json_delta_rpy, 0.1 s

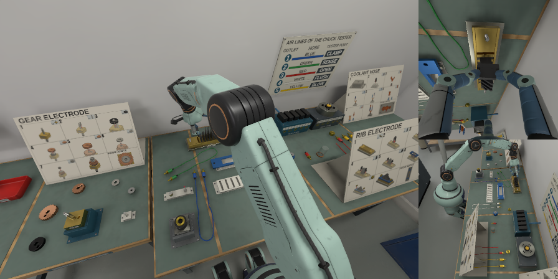R 626 45 114, 13 -28 -95, 86 -45 25, 91, tips 0 -25 146, 19 12 147, -98 57 127. Base. Camera 52 185 650, 66 -22 -72, -32 -95 0

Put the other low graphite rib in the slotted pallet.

{"arm": {"position": {"x": 0.2, "y": -0.1, "z": -9.8}, "grip": 0.54}}
